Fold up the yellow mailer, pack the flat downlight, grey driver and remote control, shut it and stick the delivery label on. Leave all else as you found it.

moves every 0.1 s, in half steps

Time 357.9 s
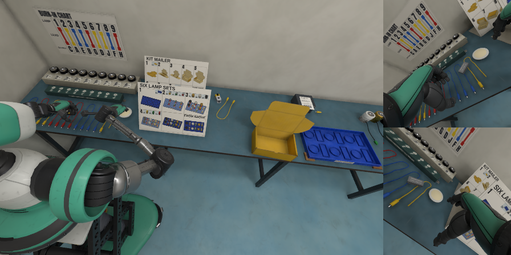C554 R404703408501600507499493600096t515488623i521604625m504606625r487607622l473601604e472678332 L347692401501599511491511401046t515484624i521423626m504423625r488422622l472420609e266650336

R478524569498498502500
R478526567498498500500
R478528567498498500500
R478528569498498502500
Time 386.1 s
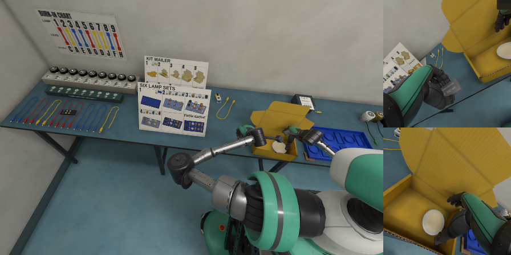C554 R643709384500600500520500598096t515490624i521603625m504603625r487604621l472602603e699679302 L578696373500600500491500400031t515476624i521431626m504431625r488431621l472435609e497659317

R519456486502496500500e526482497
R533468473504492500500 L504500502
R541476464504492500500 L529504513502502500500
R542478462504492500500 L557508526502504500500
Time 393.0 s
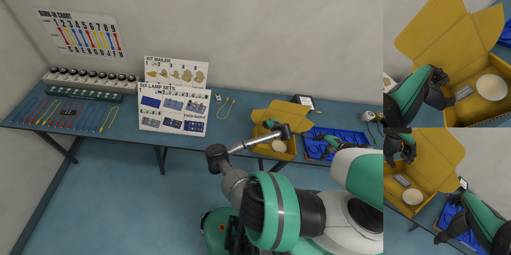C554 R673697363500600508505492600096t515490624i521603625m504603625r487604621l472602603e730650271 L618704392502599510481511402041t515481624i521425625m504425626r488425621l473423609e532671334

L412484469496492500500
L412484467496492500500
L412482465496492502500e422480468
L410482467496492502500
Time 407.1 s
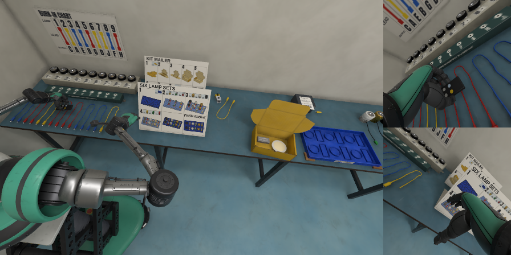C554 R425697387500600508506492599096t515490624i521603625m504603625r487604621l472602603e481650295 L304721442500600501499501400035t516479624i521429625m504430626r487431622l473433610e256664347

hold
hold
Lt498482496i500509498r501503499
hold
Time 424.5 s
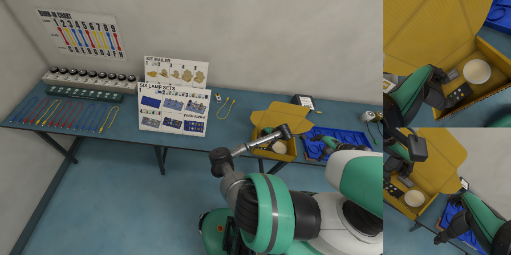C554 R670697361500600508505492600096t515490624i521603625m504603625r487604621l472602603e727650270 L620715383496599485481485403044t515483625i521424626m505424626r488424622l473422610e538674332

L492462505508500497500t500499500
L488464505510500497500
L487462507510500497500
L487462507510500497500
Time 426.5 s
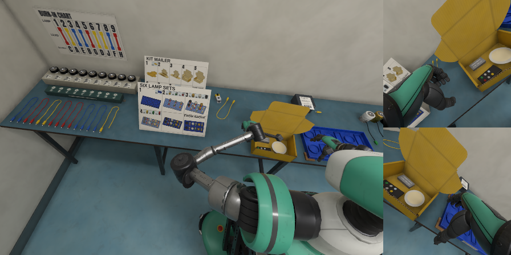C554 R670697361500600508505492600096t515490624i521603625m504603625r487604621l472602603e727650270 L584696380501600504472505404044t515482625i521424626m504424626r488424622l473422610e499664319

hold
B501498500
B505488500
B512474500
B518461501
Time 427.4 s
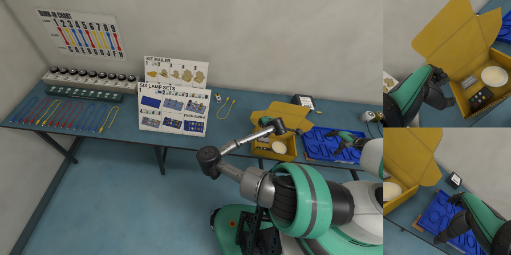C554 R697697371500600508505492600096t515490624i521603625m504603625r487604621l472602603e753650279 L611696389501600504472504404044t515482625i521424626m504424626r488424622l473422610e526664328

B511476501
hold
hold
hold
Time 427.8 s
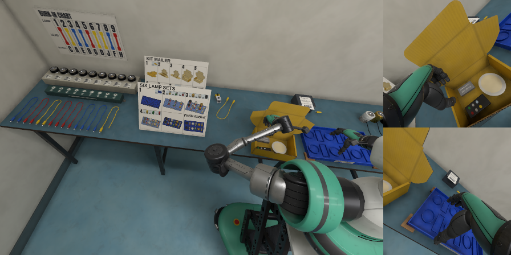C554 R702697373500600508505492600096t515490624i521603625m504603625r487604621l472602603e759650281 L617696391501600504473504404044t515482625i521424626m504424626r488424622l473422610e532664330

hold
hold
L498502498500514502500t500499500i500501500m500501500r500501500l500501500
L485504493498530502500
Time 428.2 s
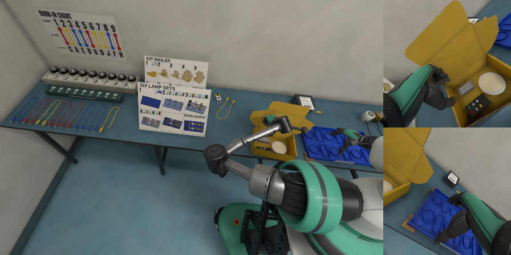C554 R702697373500600508505492600096t515490624i521603625m504603625r487604621l472602603e759650281 L616696390501600504469504405043t515482625i521424626m504424626r488424622l473422610e531663329

L477506490498536500500
L479506490498538500500
L483508492498538500500
L485508493498536502500
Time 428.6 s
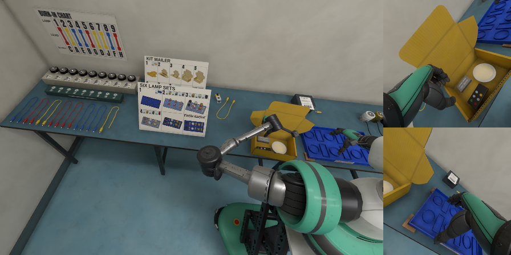C554 R701696372500600508505492600096t515490624i521603625m504603625r487604621l472602603e759650281 L612698388501600503444503417042t515482625i521425626m504425626r488425622l473423610e524658324

L483510492498536502500
L481508490498536500500
L479508490498536500500
L479506494498536502500
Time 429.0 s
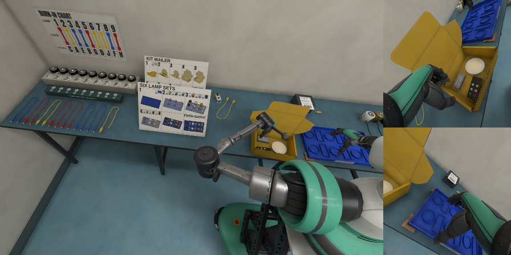C554 R702697372500600508505492600096t515490624i521603625m504603625r487604621l472602603e759650281 L609699387500600501427501432042t515482625i521425626m504425626r488425622l473423610e520654321

L485506495498538500500
L492508497498538500500
L494508499500536500500
L494508501500536500500
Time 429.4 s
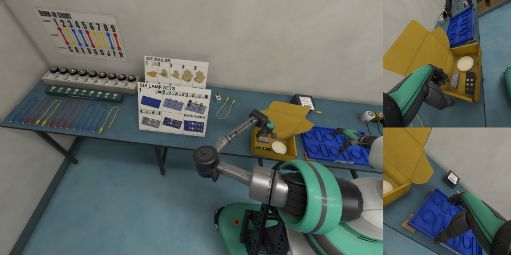C554 R702697372500600508505492600096t515490624i521603625m504603625r487604621l472602603e759650281 L605701385500600501410500457042t515482625i521425626m504425626r488425622l473423610e520653322

L496510502500538500500
L498510502500538500500
L498510502500536500500
L496510502500536500500
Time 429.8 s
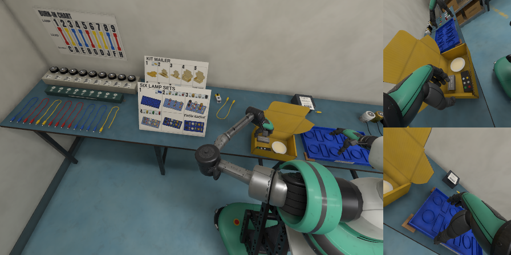C554 R702696372500600508505492600096t515490624i521603625m504603625r487604621l472602603e759650281 L605703386500600501402500480042t515482625i521425626m504425626r488425622l473423610e523655324

L496510502500536500500
L498510502500536500500
L498512502500536500500
L498516502500534502500
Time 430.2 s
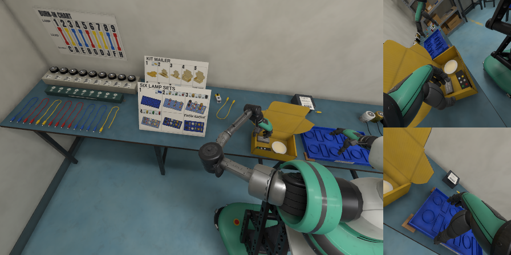C554 R702696372500600508505492600096t515490624i521603625m504603625r487604621l472602603e759650281 L604706386501600501401501510042t515482625i521425626m504425626r488425622l473423610e527658328

L498528502500522502500e515506515
L500542502
L500550500500502500500
L502552498500502500500
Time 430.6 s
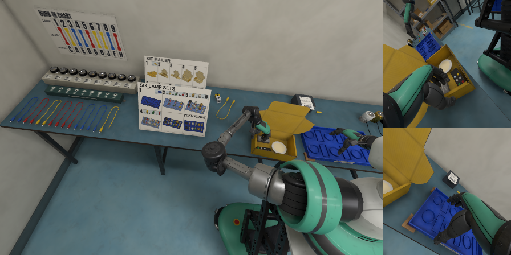C554 R702697372500600508505492600096t515490624i521603625m504603625r487604621l472602603e759650281 L604714387500600501402500520042t515482625i521425626m504425626r488425622l473423610e530660330

L500552498500504500500
L498550498
L500530500
hold
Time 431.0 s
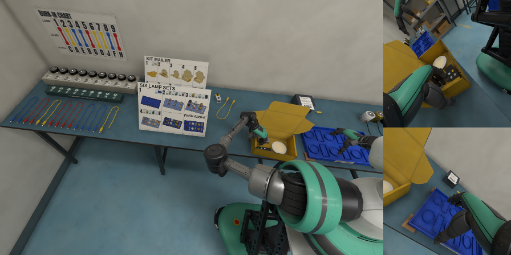C554 R702697373500600508505492600096t515490624i521603625m504603625r487604621l472602603e759650281 L604724386500600500402500522042t515482625i521425626m504425626r488425622l473423610e532664330

hold
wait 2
Lt500496500i500503500m500503500r500503500l500501500
Lt500494500i500506500m500505500r500505500l500503500
Lt500494500m500506500r500505500l500504500
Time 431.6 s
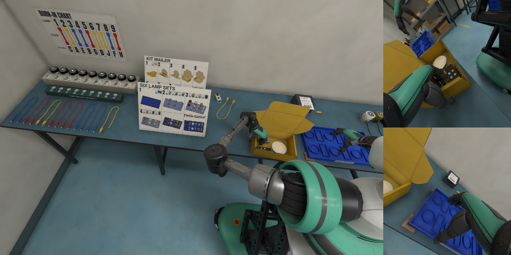C554 R702697372500600508505492600096t515490624i521603625m504603625r487604621l472602603e759650281 L604724386500600501402500522038t515480625i521427626m504427626r488427622l473423610e532664330

Lt500494500i500506500m500506500r500505500
Lt500494500i500506500m500506500r500505500l500504500
Lt500494500i500506500m500506500r500505500l500504500
Lt500494500i500506500m500506500r500505500l500504500
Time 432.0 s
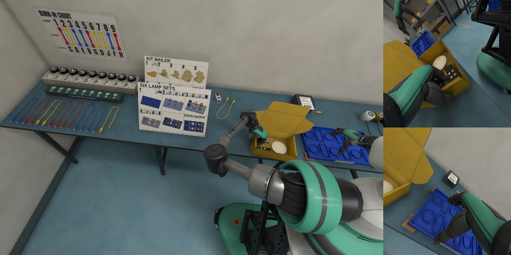C554 R702696372500600508505492600096t515490624i521603625m504603625r487604621l472602603e759650281 L604723386500600501402500522021t515471625i521435626m504435626r488434622l473429610e532664330

Lt500494500i500506500m500506500r500505500l500505500
Lt500499500i500506500m500506500r500505500l500505500
Lt500500499i500506499m500506499r500505500l500505500
Li500506499m500506499r500505500l500506500
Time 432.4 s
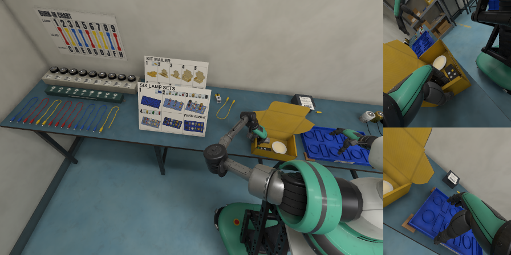C554 R702696372500600508505492600096t515490624i521603625m504603625r487604621l472602603e759650281 L604723386500600501402500522011t515469625i521443626m504443625r488440622l473435610e532664330

Li500505500m500505500r500505500l500506500
Li500504500m500502500r500505500l500506500
Lt501485495i500506497m501503498r500506500l500509500
Lt503469488i499512493m501506496
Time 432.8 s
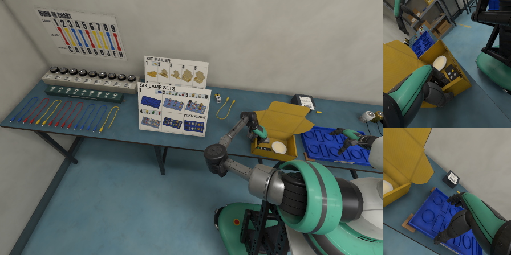C554 R702697372500600508505492600096t515490624i521603625m504603625r487604621l472602603e759650281 L604723386500600501402500522007t515468624i521447625m504447625r488447622l473443610e532664330

Lt505460479i498518489m501509494r501506497
Lt505462480r501508496
Li498521490m500511495l501503499
Lt503464481m500511495r501506497
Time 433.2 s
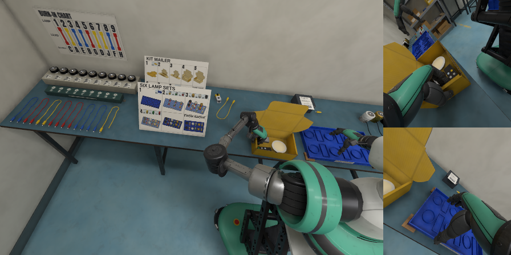C554 R702697372500600508505492600096t515490624i521603625m504603625r487604621l472602603e759650281 L604724386500600501402500522003t516465623i522446625m504447624r487448622l473448610e532664330

hold
Li499522489
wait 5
L500498500
hold
hold
L506498503500498500500
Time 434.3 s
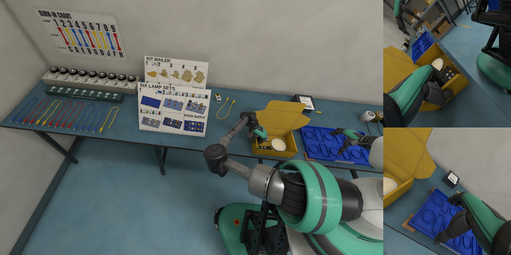C554 R702697372500600508505492600096t515490624i521603625m504603625r487604621l472602603e759650281 L604723386500600500402500522003t516464623i520446625m503447625r488449621l474450609e532664330

L515498507500496500500
L519498506500494500500
L519498508502494500500
L517498508502494500500t502464481r500504498
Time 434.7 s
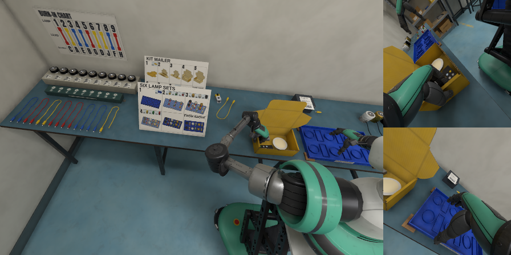C554 R702697373500600508505492600096t515490624i521603625m504603625r487604621l472602603e759650281 L607723388500600500402500519003t516465623i520446625m503447625r488449621l474450609e533665331

L517498508500494500500
L517498506500494500500
L517498506502494500500
L517498506502492500500
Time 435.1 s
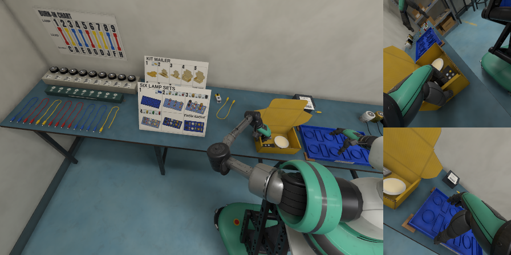C554 R702697373500600508505492600096t515490624i521603625m504603625r487604621l472602603e759650281 L611723389500600500401500515003t516465623i520446625m503447625r487449621l473450609e535665332

L517498506500494500500
L517498506500494500500
L517498508500494500500
L515498509500494502500
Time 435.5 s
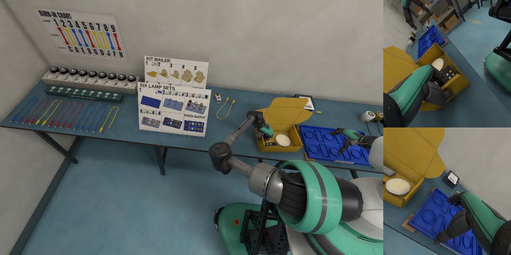C554 R702696372500600508505492600096t515490624i521603625m504603625r487604621l472602603e759650281 L615723391500600500401500510003t516465623i520446625m503447625r487449621l473450609e538666334

L515498509500494502500
L517498506502494500500t501465482i499523488
L517498504502494500500
L510498503
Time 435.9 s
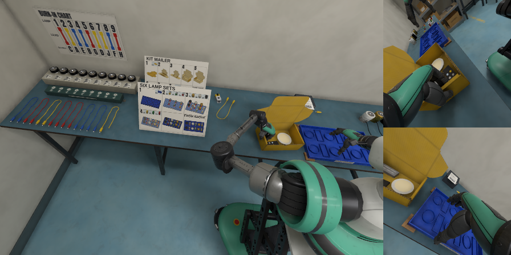C554 R702697372500600508505492600096t515490624i521603625m504603625r487604621l472602603e759650281 L618723393500600500400500506003t516465623i521446625m503447625r487449621l473450609e539667335

L504498502500498500500
hold
hold
L500502500
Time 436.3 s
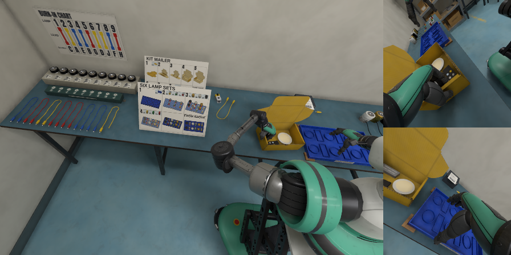C554 R702696372500600508505492600096t515490624i521603625m504603625r487604621l472602603e759650281 L618723393500600500400500505003t516465623i521446625m503447625r487449621l473450609e540667335

L500508500
L500512500
L500512500
L500514500
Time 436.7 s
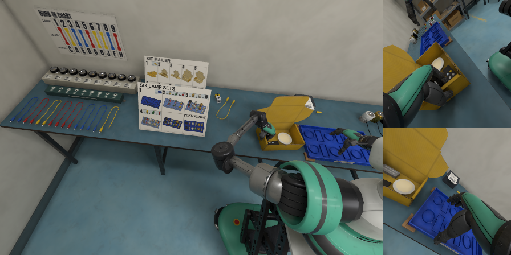C554 R702696372500600508505492600096t515490624i521603625m504603625r487604621l472602603e759650281 L618724393500600501400500505003t516465623i521446625m503448624r487449621l473450609e540667335

hold
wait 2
L500504500
L498506500
L498506498500504500500
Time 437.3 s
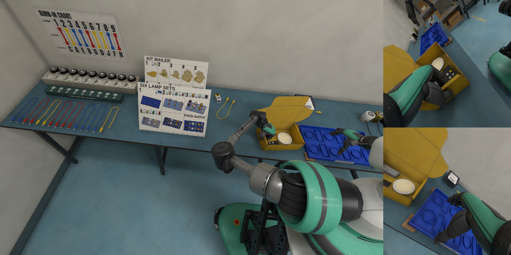C554 R702697372500600508505492600096t515490624i521603625m504603625r487604621l472602603e759650281 L618724393500600501400500505003t516465623i521446625m503448624r487449621l473450609e540667335

L498506498500508500500
L496506496500510500500
L496506496500510500500
L496506496498510500500
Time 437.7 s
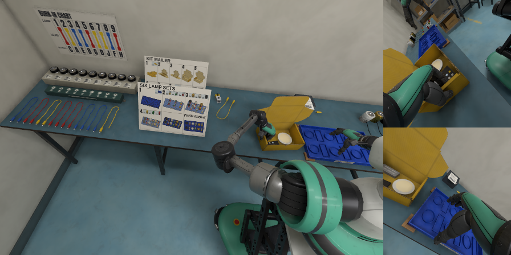C554 R702697372500600508505492600096t515490624i521603625m504603625r487604621l472602603e759650281 L618724393501600501401501512003t516465623i521446625m503448624r488450621l474450609e541667335

L494506497498510502500
L494506497500510502500
L496506496500510502500t499465482r501502499
L496506496500510500500
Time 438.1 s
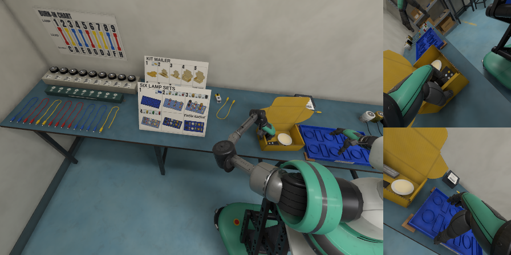C554 R702696372500600508505492600096t515490624i521603625m504603625r487604621l472602603e759650281 L618724392500600501402500518003t516465623i521445625m503448624r488450620l474450609e542667336

L496506496498510500500
L496506496498508500500
Lr500501500
L498506498500502502500
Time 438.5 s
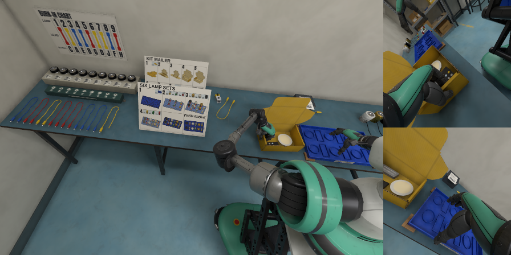C554 R702696372500600508505492600096t515490624i521603625m504603625r487604621l472602603e759650281 L617724392501600501402501522003t516465623i521445625m503448624r488450620l474450609e542667337

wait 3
L498508498
L498510498
L496512498
hold
hold
L498514498
Lt498465482i498524487
hold
hold
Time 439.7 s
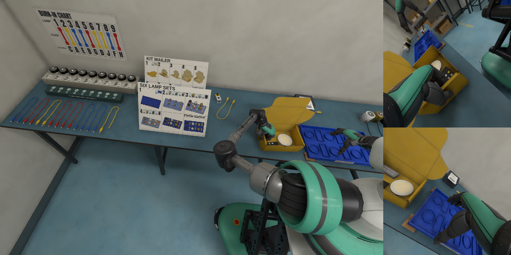C554 R702696372500600508505492600096t515490624i521603625m504603625r487604621l472602603e759650281 L617724392500600501402500522003t516465623i521445625m503448624r488451621l474450609e542667337

R484478526502498500500t500508501i500492501m500494500r500494500l500496502
R469458549506496499500t500513501i500486501m500489500r500488500l501491504
R460448562508496499500t500513500i500487500m500488500r500488500
R460448564508496499500t500510500i500490500m500488500r500488500l500494503
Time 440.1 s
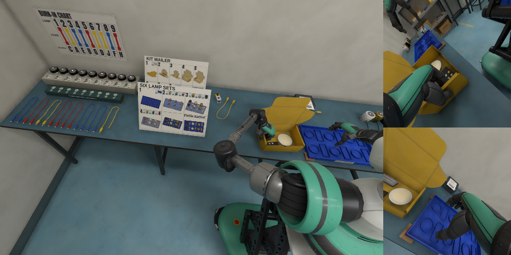C554 R697690380500599512503488599074t515503625i521590626m504593625r487593621l473595607e754659290 L618724392500600501402500522003t516465623i521445625m503448624r488451621l474450609e542667337

R458446564508496499500t500510500i500489500m500488500r500488500l500492502
R458446562508496499500t500513500i500488500m500488500r500488500l500487502
R455444557t500511500i500489500m500488500r500488500l500486501
R451444551506498499500t500509500i500495500m500495500r500495500l500490500
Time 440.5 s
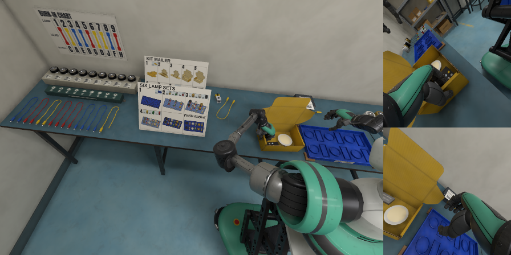C554 R688678393500599516501484599046t515516625i521576626m504578625r487578621l473580610e745665306 L617724392500600501402500522003t516465623i521445625m503448624r488451621l474450609e542667337

R444444544t500502500i500496500m500495500r500495500l500497500
R442446540504500500500t500499500i500499500m500499500l500498500
R439446538504500502500t500504499i500496499m500497499
R439448538t500502500i500499500m500499500l500499500
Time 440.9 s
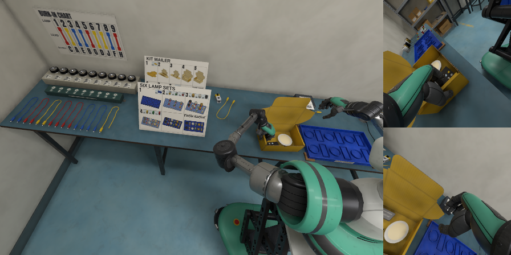C554 R676666402500598519500481598039t515519625i521572625m504574625r487573621l473576609e734664321 L617724392500600501402500522003t516465623i521445625m503448624r488451621l474450609e542667337

R437450538502500500500t500506499i500497500m500498500l500499500
R434456541t499500500i500501500m500500501e444470560
R433472551500500500500t500499500
R434490561496500500500
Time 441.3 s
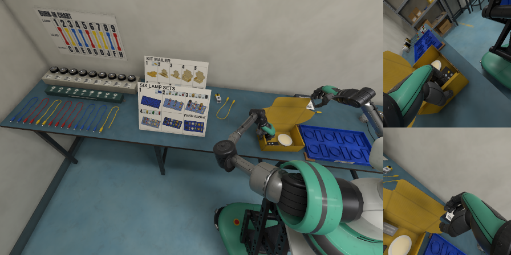C554 R662657411500598519500481598035t515522624i521572625m504573626r487573621l473575609e721658334 L617724392500600501402500522003t516465623i521445625m503448624r488451621l474450609e542667337

R436502563494500501500t500499500 Lt497465482i498525487
R441508556496500500500
R463524536498500500500
R486540517498500500500
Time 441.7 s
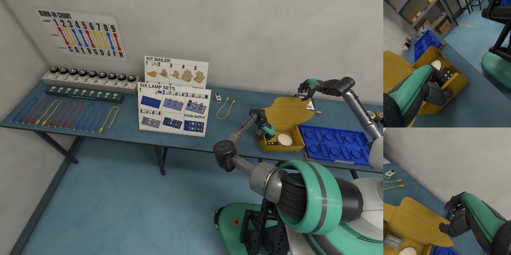C554 R650659421501599515500485599037t515521624i521572625m504573626r487573621l473575609e708654341 L617724392500600501402500522003t516465623i520445625m503448624r488451621l474450609e542667337

R501552508
R503550506498500502500
R500532504
R500512502
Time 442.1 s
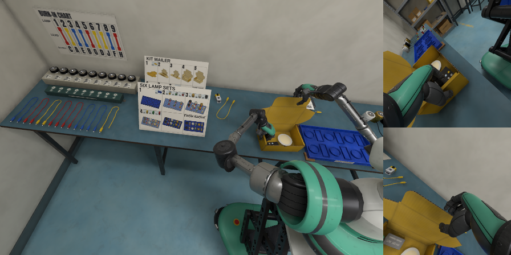C554 R650668422500599514500486599037t515521624i521572625m504573626r487573621l473575609e709658340 L617724392500600501402500522003t516465623i520445625m503448624r488451621l474450609e542667337

Lt497465482i499525486r500500501
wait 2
Lr500502499
R500502504
hold
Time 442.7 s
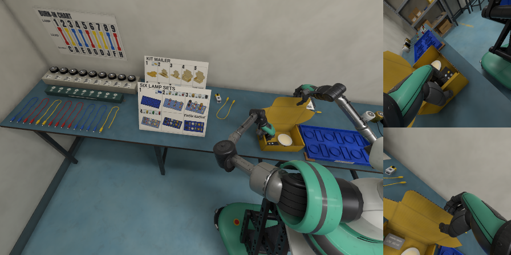C554 R650668422500599514500486599037t515521624i521572625m504573626r487573621l473575609e709658339 L617724392500600501402500522003t516465623i520446625m503448624r488451621l474450609e542667337

hold
R498500502
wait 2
Rt500505500i500496500m500494499r500495500l500496500
hold
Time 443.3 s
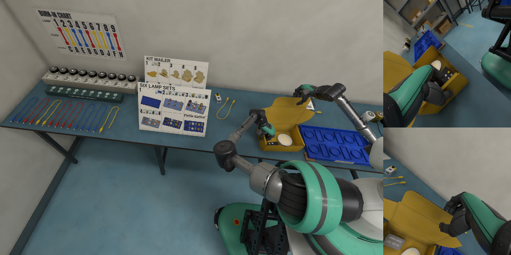C554 R650668423500599514500486599031t515524624i521570625m504570625r487570622l473573609e709658340 L617724392500600501402500522003t516465623i520446625m503448624r488451621l474450609e542667337

Ri500496500m500494500r500495500l500496500
Rt500504500i500496500m500495500r500495500l500495500 Lt496465482
Rt500504500i500496500m500495500r500495500l500495500
Rt500504500i500496500m500495500r500495500l500495500
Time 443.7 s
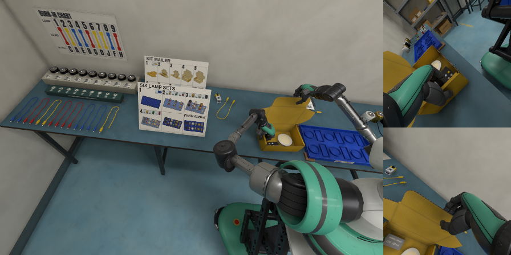C554 R650668423500599514500486599020t515529624i521565625m504563625r487564622l473567609e709658340 L617724392500600501402500522003t515465623i520446625m503448624r488451621l474450609e542667337

Rt500504500i500496500m500495500r500495500l500495500
Rt500504500i500496500m500495500r500495500l500495500
Rt500504500i500496500m500495500r500495500l500494500
Rt500504500i500495500m500495500r500495500l500494500
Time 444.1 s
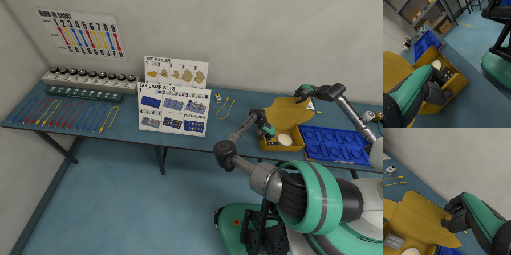C554 R650668423500599514500486599011t515533624i521561625m504557625r487558622l473561610e709658340 L617724392500600501402500522003t515465623i520446625m503448624r488451621l474450609e542667337

Rt500504500i500495500m500495500r500495500l500494500
Rt500504500i500495500m500495500r500495500l500494500
Rt499505500i500495500m500496500r500496500
Rt499500500i500495500l500499499
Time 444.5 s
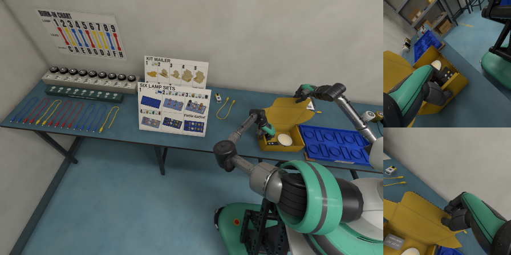C554 R650668423500599514500486599002t515536625i521554626m504552626r487553622l472554610e709658340 L617724392500600501402500522003t515465623i520446625m503448624r488451621l474450609e542667337

R500502502t500508498i499497499m500498499r500497499l500498499
Rt502521492i499492496m500495497
Rt504532484i499487493m500492495r501496498
Rt505534482i499486492m501491494r501495498l501498499
